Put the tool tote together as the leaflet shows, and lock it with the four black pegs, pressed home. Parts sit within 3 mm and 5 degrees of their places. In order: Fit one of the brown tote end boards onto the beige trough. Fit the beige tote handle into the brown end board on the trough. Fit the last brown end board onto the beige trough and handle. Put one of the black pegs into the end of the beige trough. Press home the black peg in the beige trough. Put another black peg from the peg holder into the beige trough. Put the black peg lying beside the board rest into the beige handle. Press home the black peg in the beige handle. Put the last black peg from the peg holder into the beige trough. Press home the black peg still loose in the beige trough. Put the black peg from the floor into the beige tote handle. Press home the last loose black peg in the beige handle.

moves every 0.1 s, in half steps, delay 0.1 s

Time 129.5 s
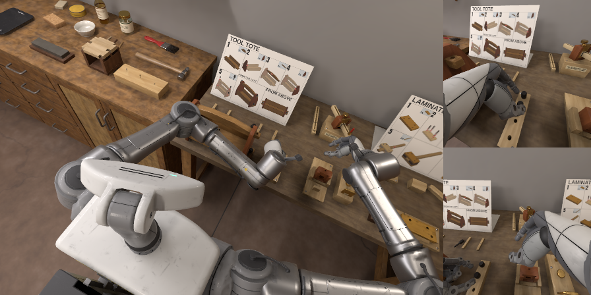C556 R622689376455583534560500580017t515527634i517575636m506547580r489543571e623647249 L586717383555583510519500402018t515473634i516426635m507453580r489457572e483673389

L500534500500500498500
L498528498t500498500i500502500
L498518498t501495500i500505500
L496514498t501492500i500508500
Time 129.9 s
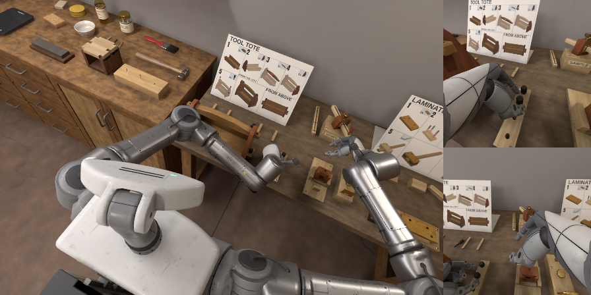C556 R622689376455583534560500580017t515527634i517575636m506547580r489543571e623647249 L586725383555583510519500402016t515472634i516427635m507453580r489457572e482678388

L496508498t501490500i500505500
Lt500497500i500506500
Lt501497500i501505500
Li501504499r500500499
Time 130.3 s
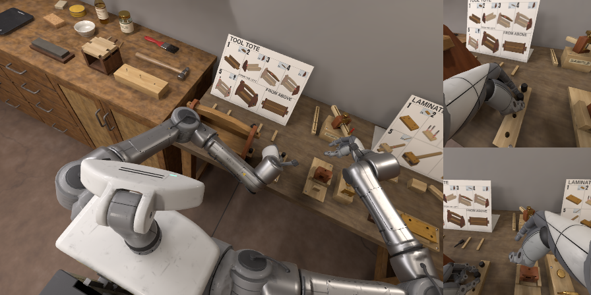C556 R622689376455583534560500580017t515527634i517575636m506547580r489543571e623647249 L586726383555583510519500402006t516465634i517434636m507453580r489457572e482680387

Lt501492498i501506498m500500497r500499497
L498496500t501490497i501508497r500500497
L498488500t501490497m500500496r500500497e506486500
L498478500t501489497i501511497m500500497r500500497
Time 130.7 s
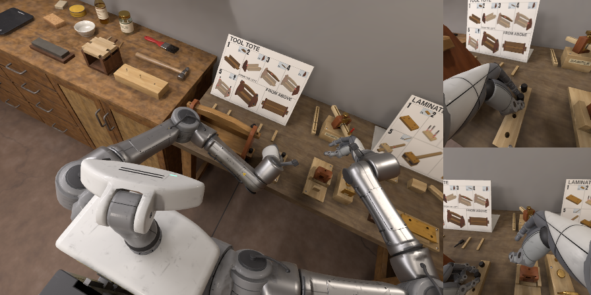C556 R622689376455583534560500580017t515527634i517575636m506547580r489543571e623647249 L586726383555583510519500402004t516464634i517435635m507453577r489456569e482679387

L496474498t501489497m500500497r500500497
L496472498t501489497m500500497r500500497
L498466500t501488496i502511496m500500497r500499497
L498464502t501488496m500500497r500499497
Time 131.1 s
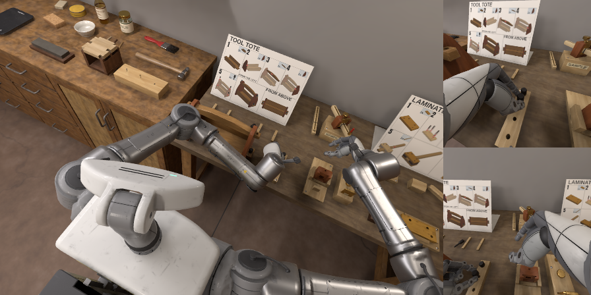C556 R622689376455583534560500580017t515527634i517575636m506547580r489543571e623647249 L586721383555583510519500402004t516464634i517435636m507453574r489456565e482676388

L496476500t501488496m500500497r500499497
hold
Lt501488497m500500497r500499498
hold
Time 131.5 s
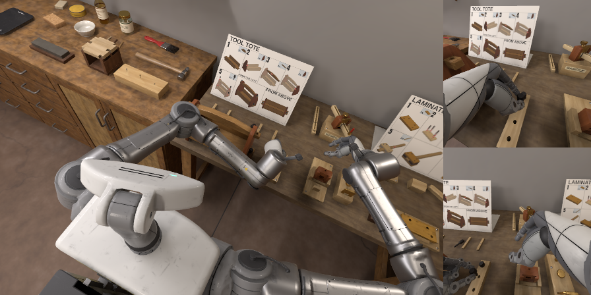C556 R622689376455583534560500580017t515527634i517575636m506547580r489543571e623647249 L586716383555583510519500402004t516463634i517435635m507453570r489455561e482674389

L498496498
L498484498t501488496m500499499r500499500
L498468500e502482502
L496450500500502500500e502468506
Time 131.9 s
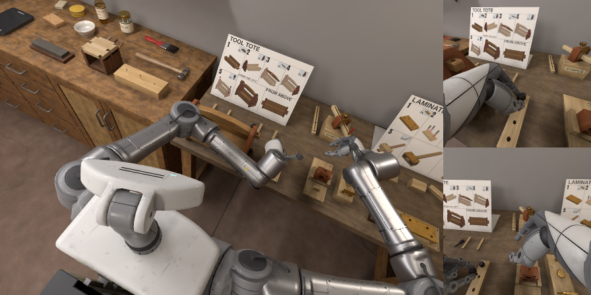C556 R622689376455583534560500580017t515527634i517575636m506547580r489543571e623647249 L586714383555583510519500402004t516463634i517435635m507452568r489454560e483673389

L496432498500504500500e504460506
L498414500500504500500e502454506
L496402500500504500500e502444506
L496398500500506500500e500442506
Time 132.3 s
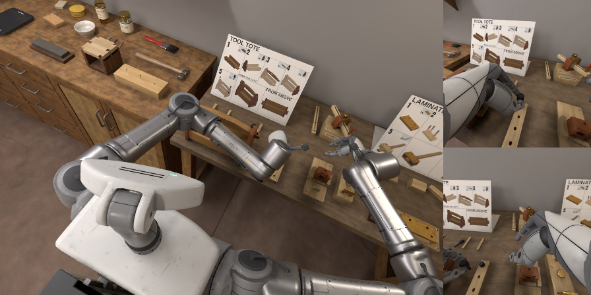C556 R622689376455583534560500580017t515527634i517575636m506547580r489543571e623647249 L586698384555583509517500401004t516463634i517435635m507452568r489454560e482665391

L496400498500506500500e502444504
Re502506508 L486402504500506500500e492446508
L470410509500508500500e476454516
Re500500506 L446430523500510500500e451470533
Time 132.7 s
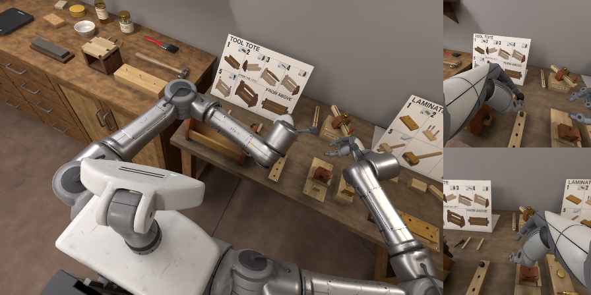C556 R622689376455583534560500580017t515527634i517575636m506547580r489543571e623647249 L584677384556583506512500401004t516463634i517435635m507452568r489454560e481652392

L423456533500512500500e427488545
L411478540500512500500e413502548
L407496542500512500500e403510546
L407500542500512500500
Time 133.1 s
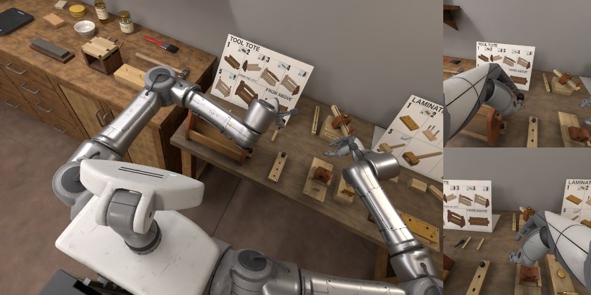C556 R622689376455583534560500580017t515527634i517575636m506547580r489543571e623647249 L568669391556583502503500400004t516463634i517435635m507452568r489454560e466648402

L407500540500512502500
L407500540500512502500
R496498500500498498500t500501500i499498500 L407500542500512502500e390514522
R486498512500492496500i500497500 L405498542498512500500e382506514
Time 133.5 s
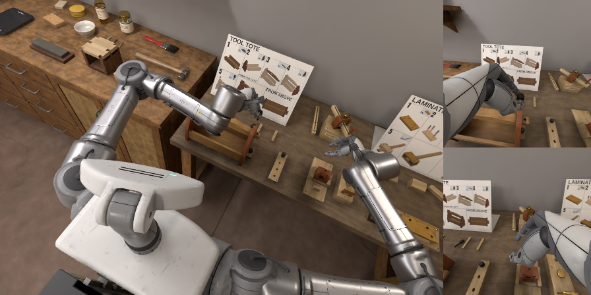C556 R622689376455583534560500580017t515527634i517575636m506547580r489543571e623647249 L551669399556583498495500400004t516463634i517435635m507452568r489454560e442651409

R474498525500484496500t500506499i500493499m500500499r500500499 L405498542498512500500
R459500539500474494500t500502500i500498499m500500501r500500501 L405498544500512500500
R453500549500468492500t500502500i500496499m500501500r501500500 L407498542500512500500
R449502551500466490500t500498501i500501501m500501501r500500501 L407500542500512502500
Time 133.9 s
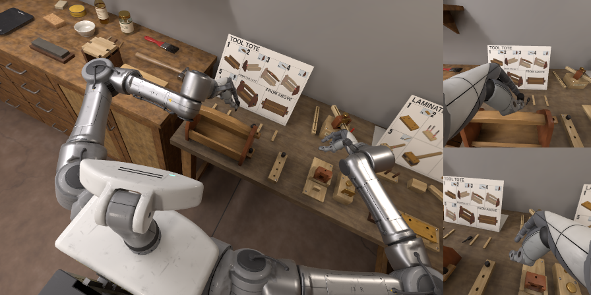C556 R616689383454584527547498588012t515531634i517571635m506547580r489543571e624650255 L528669410556583492485500401004t516463634i517435635m507452568r489454560e416653411

R445500553500466490500t500501500i500499500 L405500542500512502500e382496474
R445500553500466490500t500499500i500501500 L407498540498512500500e387490466
R443500553500466490500 L407498540498512500500e391484458
R445500551502466490500e488520586 L405498540500512500500
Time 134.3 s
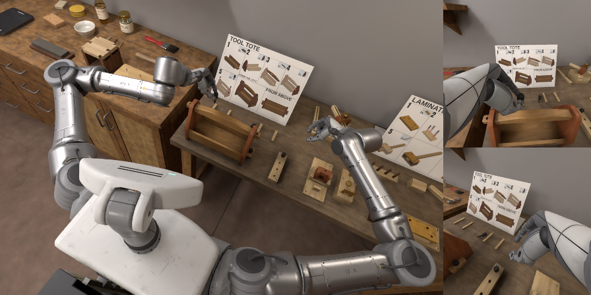C556 R606690393454587516525496597012t515530634i517570635m506547580r489543572e625655271 L510669418554583487477500403004t516463634i517435635m507452568r489454560e390652405

R445500551502466490500e484514586 L405498542500512500500
R445498551502466490500e480510588 L407502540500512500500e417482446
R445504551500466490500e474516590 L411512538500512500500
R447500551500466490500e468512593 L425536535500512500500
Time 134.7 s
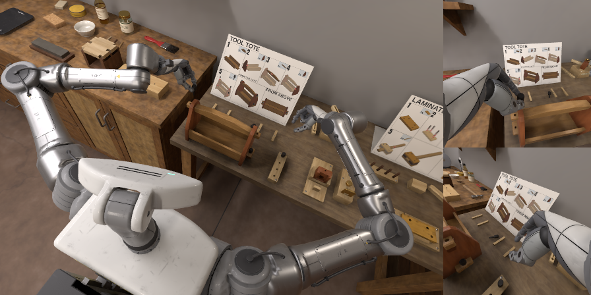C556 R593691405459591503495494600014t515529634i517571635m506547580r489543572e621658289 L487670428553583482467500406004t516463634i517435635m507452568r489454560e368647393

R447500551500466490500e464502589 L442562525500510500500
R447504551500466490500 L468582513500508500500
R445510553500466490500 L488594504500508500500
R445524557502466490500 L498596500500506500500
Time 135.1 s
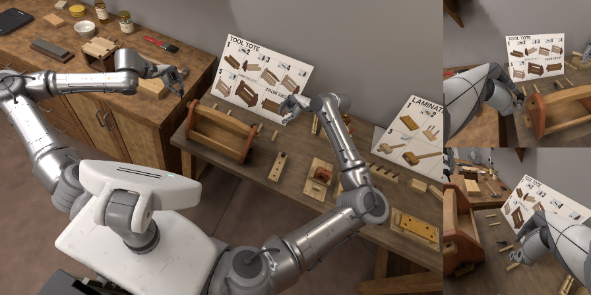C556 R581692417466594493468496595014t515529634i517571635m506548580r489543572e614659308 L477685433551583477459500409004t516463634i517435635m507452568r489454560e358649385

R443540555502468492500 L502598496500504500500
R445556549500472492500 L516592490500504500500
R451568545500476492500 L530584483
R459570537502480494500 L536566479
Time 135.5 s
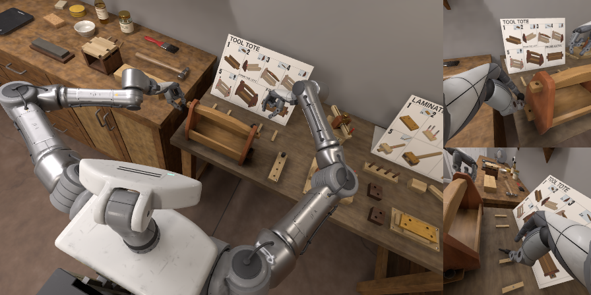C556 R569703429474596486446498584014t515529634i517571635m506548580r489543572e600663327 L479706432550583475456500410004t516463634i517435635m507452568r489454560e358660386

R467560529502486494500 L534544479
R478542520502490496500e451508539 L526526483
R486528512502494496500 L516516488
R492512504 L506508492
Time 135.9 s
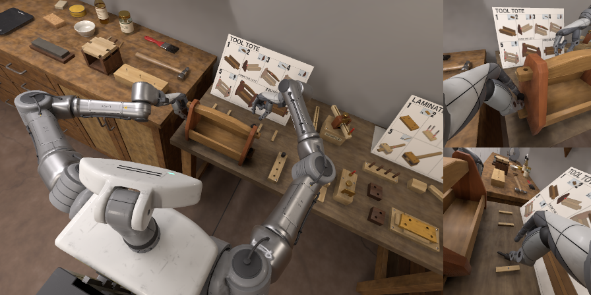C556 R563715436479596483437500578014t515529634i517571635m506548580r489543572e588667338 L485715429550583475456500410004t516463634i517435635m507452568r489454560e363672388

R496504498
R502498496500500500500 L502498498500502500500
hold
hold
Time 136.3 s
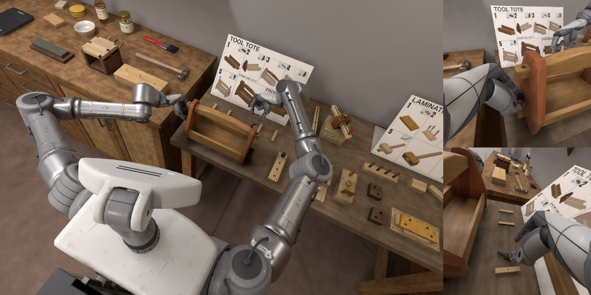C556 R562717436480596483437500578014t515529634i517571635m506548580r489543572e586668339 L486716428550583475455500410004t516463634i517435635m507452568r489454560e363673389

L500496496
R500496496 L500496496
R502496494
R504496494 L502498494
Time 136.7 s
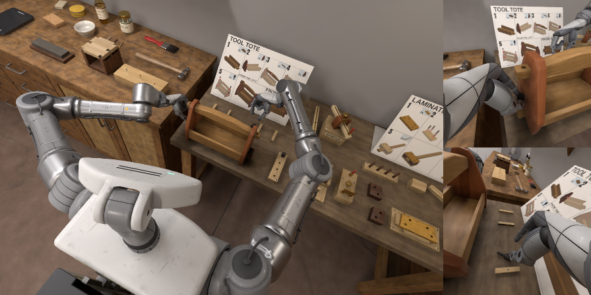C556 R562716436480596483437500578014t515529634i517571635m506548580r489543572e586667340 L485716428550583475455500411004t516463634i517435635m507452568r489454560e363673389

hold
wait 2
L502498498
L504500500
L504502500
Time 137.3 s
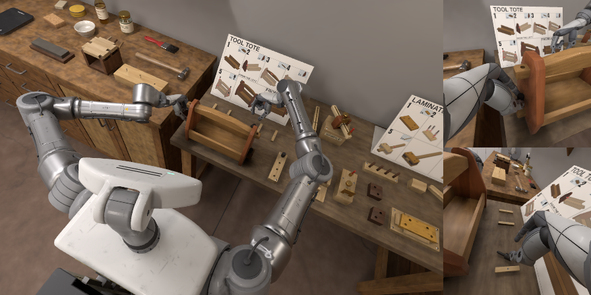C556 R563716436480596483437500578014t515529634i517571635m506548580r489543572e587667339 L486716428550583475455500411004t516463634i517435635m507452568r489454560e364673389

L502502498
L500502496
hold
L502500496
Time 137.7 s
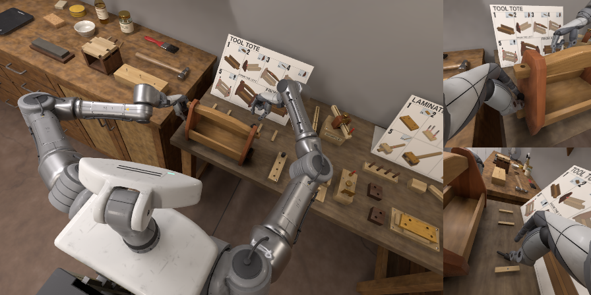C556 R563716436480596483437500578014t515529634i517571635m506548580r489543572e587667339 L486717428550583475455500411004t516463634i517435635m507452568r489454560e364674389

L502502498
L500502498
L500502496
L500502496
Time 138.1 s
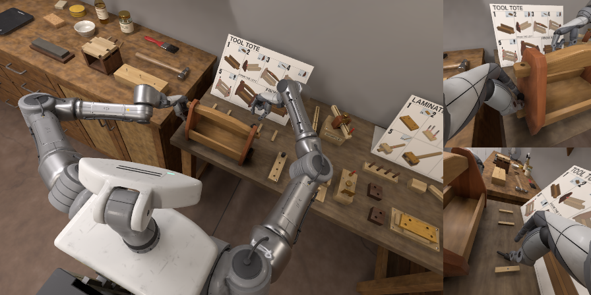C556 R563716436480596483437500578014t515529634i517571635m506548580r489543572e587667339 L486718428550583475455500411004t516463634i517435635m507452568r489454560e364675389

L502504498
L500504498
L500506498
L500506498
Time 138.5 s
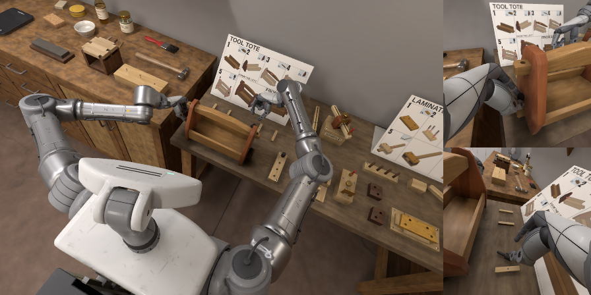C556 R563716436480596483437500578014t515529634i517571635m506548580r489543572e587667339 L486719428550583475455500411004t516463634i517435635m507452568r489454560e364676389

L500508496
L500506496
hold
hold
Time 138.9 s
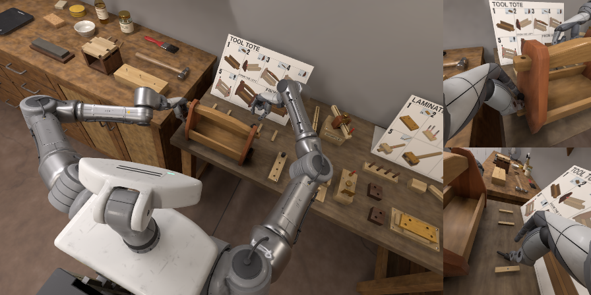C556 R563716436480596483437500578014t515529634i517571635m506548580r489543572e587667339 L486721428550583475455500411004t516463634i517435635m507452568r489454560e364677388

hold
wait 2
L502498498
hold
L500498498
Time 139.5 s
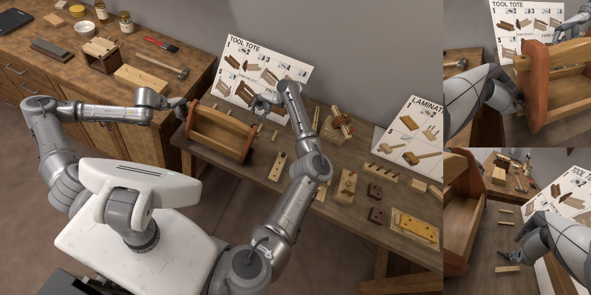C556 R563716436480596483437500578014t515529634i517571635m506548580r489543572e587667339 L486721428550583475455500411004t516463634i517435635m507452568r489454560e364677388

hold
hold
Lt501494498i501506498
L500496498t500499500i500501500
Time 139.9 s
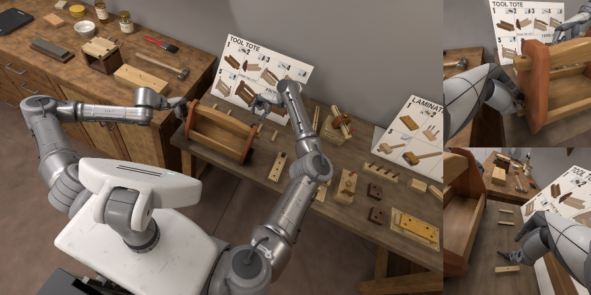C556 R563716436480596483437500578014t515529634i517571635m506548580r489543572e587667339 L486721428550583475455500411004t516463634i517435635m507452568r489454560e364677388

Lt500501500i500499500
L502492496
L502482496t500501500i500499500
L502474494
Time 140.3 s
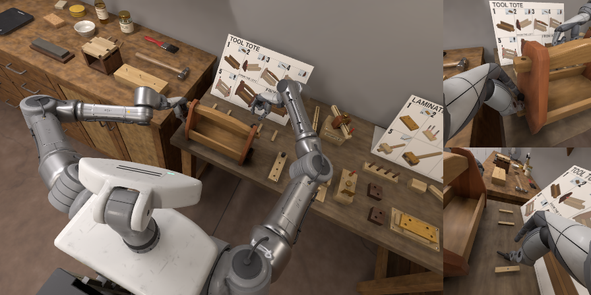C556 R563716436480596483437500578014t515529634i517571635m506548580r489543572e587667339 L486720428550583475455500411006t516465634i517433636m507452568r489454560e364677389

L498474488t499504500i499496500
L496476482t499508500i500493500m500501505r500502505
L492484478i500494500m500501504r500503507
L489494474i500496500m500501508r500502507e490488494
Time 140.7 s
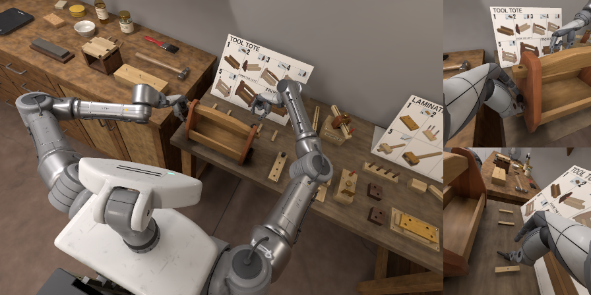C556 R563716436480596483437500578014t515529634i517571635m506548580r489543572e587667339 L485715426550583475455500410015t515471634i517428636m507452571r489455563e363673388

L490502480m500500505r500501505
L496506486m500499504r500500504
R500498496 L500510492m500500502
L500510496m500501503
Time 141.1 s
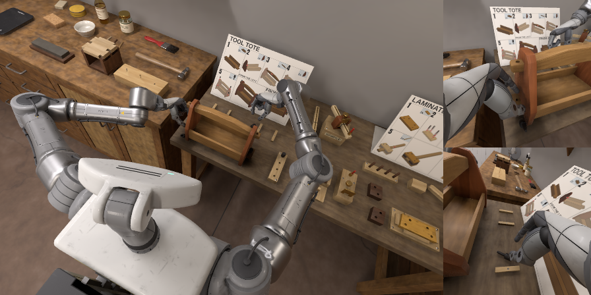C556 R563716436480596483437500578014t515529634i517571635m506548580r489543572e587667339 L484716422550583475455500410018t515473634i517425636m507452577r489457571e361672387

L500510498m500500502
L502510498m500500502
L502510496
L500508496
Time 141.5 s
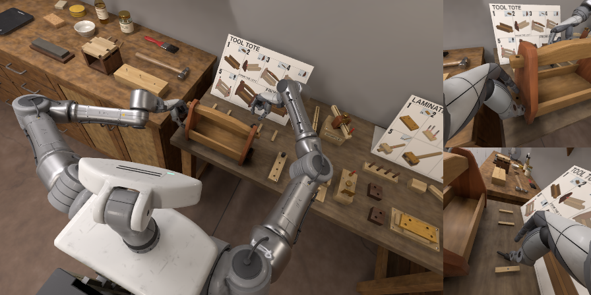C556 R562716436480596483437500578014t515529634i517571635m506548580r489543572e587667339 L484719423550583475455500411018t515473634i517425636m507453579r489456571e361674386

L500506498
L500506498
L500504498
L500502498
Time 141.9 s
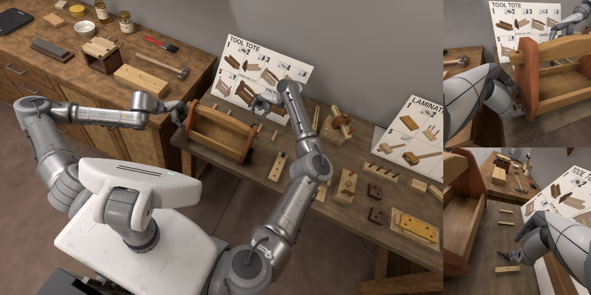C556 R563716436480596483437500578014t515529634i517571635m506548580r489543572e587667339 L484720423550583475455500411018t515473634i517425636m507453580r489456571e361676386

hold
hold
L496486500
L488472502
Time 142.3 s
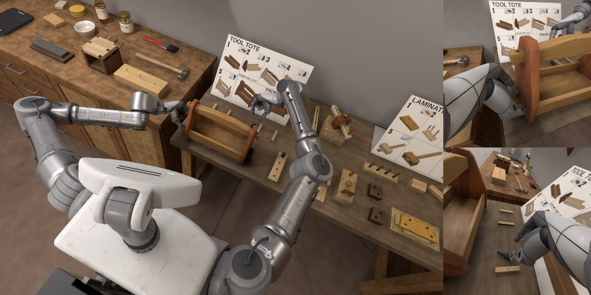C556 R563716436480596483437500578014t515529634i517571635m506548580r489543572e587667339 L483721423550583475455500411018t515473634i517425636m507453580r489456571e361676386

L476456504
R500500496t500501500 L468442503
R500516496t500502500i500499500 L458430501
R500536496t501508498i501493498m500499498r500500498 L448422499
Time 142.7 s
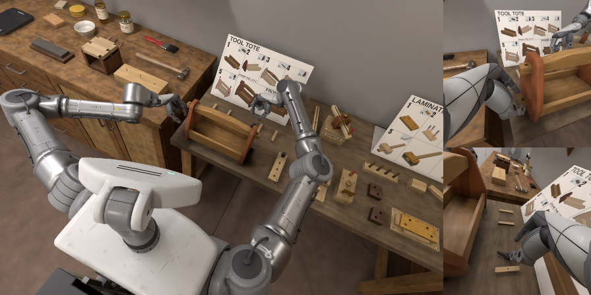C556 R563717436480596483437500578013t515530634i517571635m506548580r489543572e587667339 L477710424550583475455500410018t515473634i517425636m507453580r489456571e357667384

R500552496502502500500t500501500i499499500m500499500r501500500 L446420499
R498558496t500504499i500497499m500500499r500500499 L448422501
R498550496t500508498i500493498m500500497r500501497 L448420501
R500536496t500498501i500502501m500500501r500500501 L446420501
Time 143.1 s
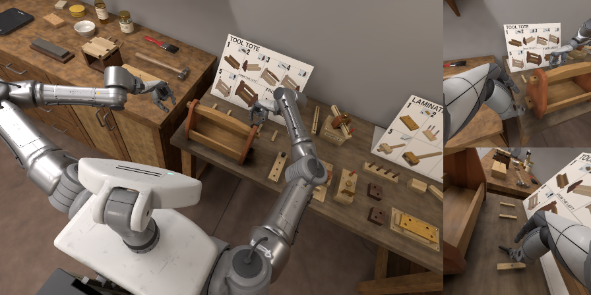C556 R562727436479597484438500578008t516533633i517568635m507547579r489543571e585673339 L467696424550583475456500410018t515473634i517425636m507453580r489456571e349647376

R500522496t499501500i500499500m500500501r500500501 L446422499
R500512496t499494502i499505502m500500502r500500502 L450428499
R502510496i499503501 L460442499
R502510496t499496501 L472458499
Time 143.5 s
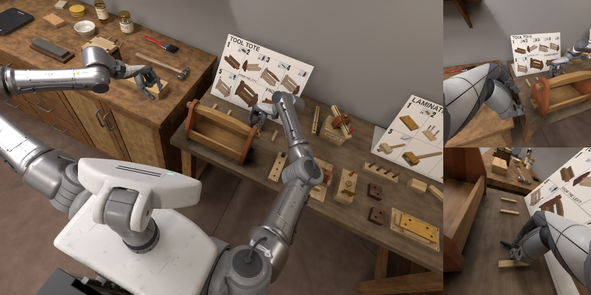C556 R562733436479597484438500578007t516534634i517568635m507547579r489544571e583677340 L454677425550583475456500410018t515473634i517425636m507453580r489456571e344631364

L486478500
L498492498
R500500496
hold
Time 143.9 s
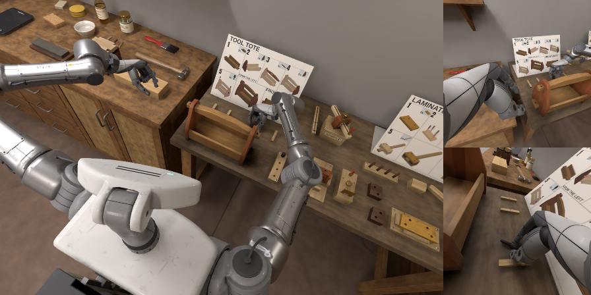C556 R562734436480597484438500578010t515532634i516570636m507547580r489544571e583677340 L451674425550583475455500410018t515473634i517425636m507453580r489456571e343627360

hold
R502498496t500503500i500498500
Rt501506500i501494500
R502498496
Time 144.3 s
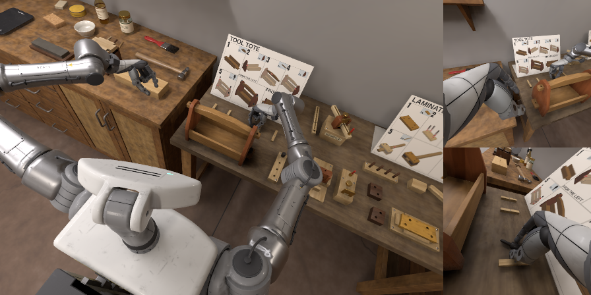C556 R563734436480597484438500578010t516532634i516569636m507547580r489544571e583677340 L451674425550583475455500411018t515473634i517425636m507453580r489456571e344627360

Rt500503499i500497499
Rt500506498i500494498m500500499r500500499
Rt501510497i501490497m500500497r500500497
Rt501506498i501494498m500500496
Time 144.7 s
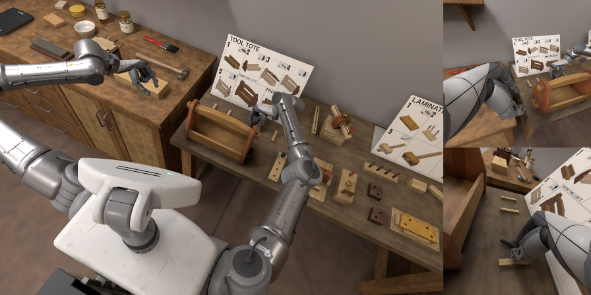C556 R563735436480597484438500578004t516536634i517565635m507547579r489544570e583677340 L451674425550583475455500411018t515473634i517425636m507453580r489456571e344627360

Rt500505499i500496499r500500497
R500494496t500505499m500500497r500500497
R500492496t500505499m500500497r500500497
R500488498t500505499i501496499m500500497r500501498
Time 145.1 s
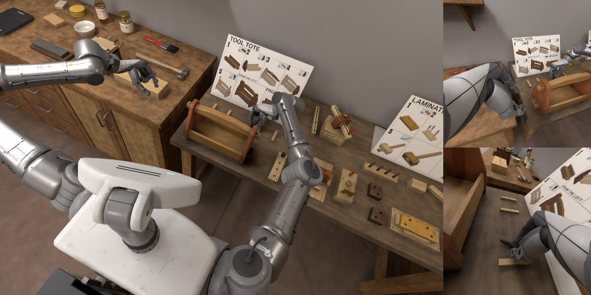C556 R563734436480597484438500578004t516536634i517565636m507547575r489544566e583677340 L451674425550583475455500411018t515473634i517425636m507453580r489456571e344627360

R500486496
R500482496
R500480496
R500474496
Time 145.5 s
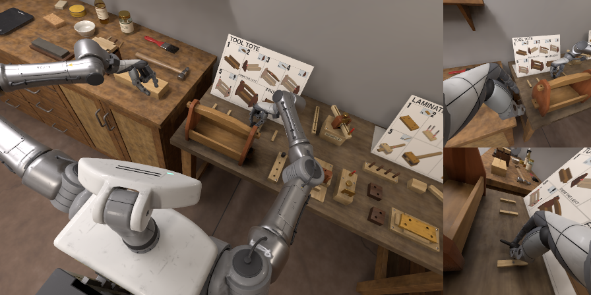C556 R563731437480597484438500578004t516536634i517566636m507547573r489545565e584676340 L451674425550583475455500411018t515473634i517425636m507453580r489456571e344627360

R500468496e500478506
R500462496
R500458496
R500458496
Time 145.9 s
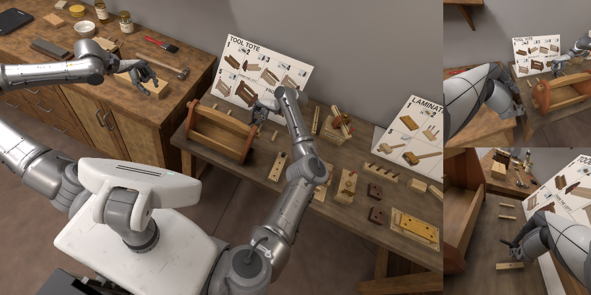C556 R563725437480597484438500578004t516536634i517566636m507547573r489545565e586672339 L451674425550583475455500411018t515473634i517425636m507453580r489456571e344627360

R500458498
R500464498
R500472496
R500482496
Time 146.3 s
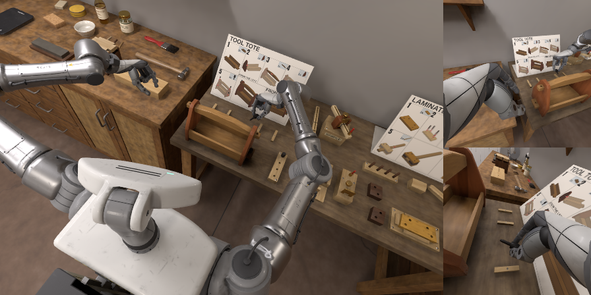C556 R563716437480597484438500578004t516536634i517566636m507547573r489545565e587668339 L451674425550583475455500411018t515473634i517425636m507453580r489456571e344627360

hold
hold
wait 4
R502500496
hold
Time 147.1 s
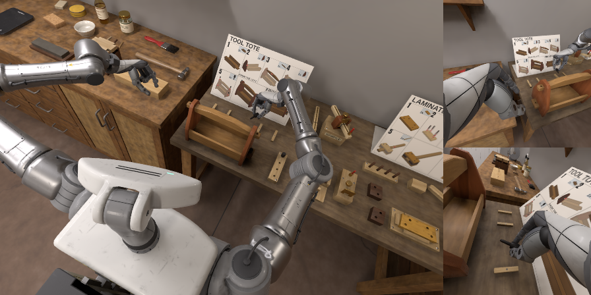C556 R563715437480597484438500578004t516536634i517566636m507547573r489545565e587667339 L451674425550583475455500411018t515473634i517425636m507453580r489456571e344627360

hold
hold
R500486490504498500500
R500470484510494498500
R502452476518490496500
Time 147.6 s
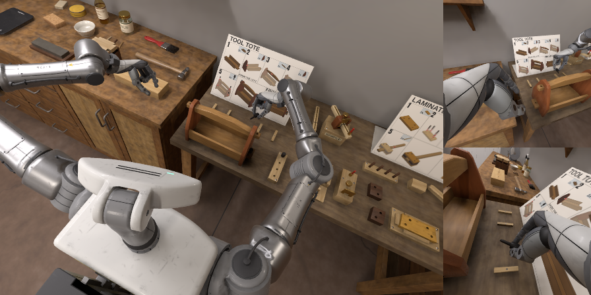C556 R563715437480597484437499578004t516536634i517566636m507547573r489545565e588667338 L451674425550583475455500411018t515473634i517425636m507453580r489456571e344627360

R505438470522486494500e543484465
R507428466524482492500t500506498i500494498m500501499r500500499e541480463 L500496496
R505422466528480493500t500507498i500493498m500501498r500501498e539480463
R505426464528480495500t500508497i501492497m500501498r500501498e537484461
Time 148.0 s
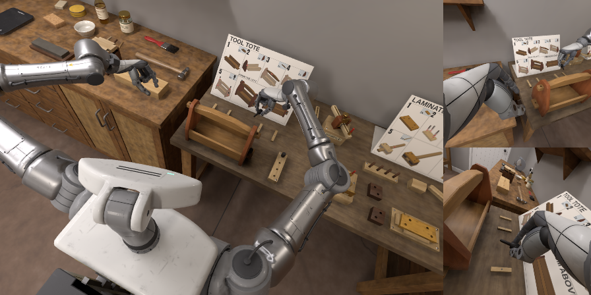C556 R564702432486599499429490570004t516536634i517565636m507547572r489545565e598664330 L451674425550583475455500411018t515473634i517425636m507453580r489456571e343627360

R505430464528482495500t501509497i502491497m500500497r500501498
R503444462528482493500t501511497i502490497r500501498
R499454462530480493500t501511497m500500498
R497470462530480495500t501511497r500500499
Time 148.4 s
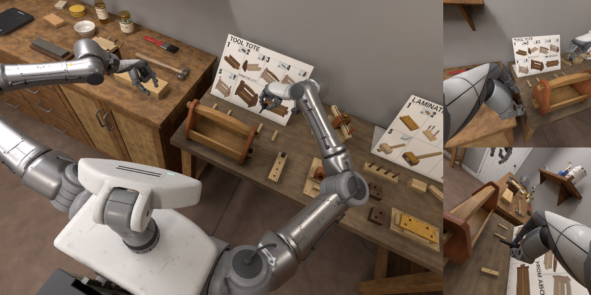C556 R565687425491598520419481556004t516536634i517565635m507548569r489546562e607661320 L451674425550583475455500411018t515473634i517425636m507453580r489456571e343627360

R497482464528480495500t500510497r500500499
R497490464528480493500t500510497
R495490464528480493500t500510497
R495490464528480493500t500510497
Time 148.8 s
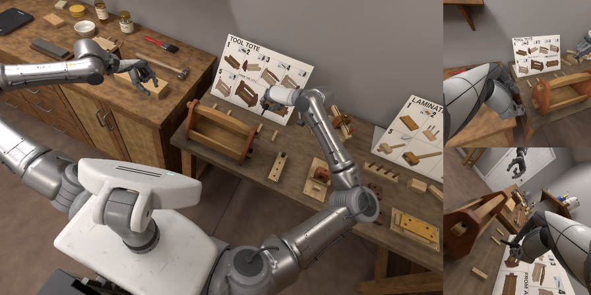C556 R564682419492592538412476540004t516536634i517565635m507548568r489546561e612665310 L451674425550583475455500411018t515473634i517425636m507453580r489456571e343627360

R495492464528482495500t500510497
R495492464528482495500t500510497e515518462
R495494464528480493500t500510497
R495494464528480493500t500510497
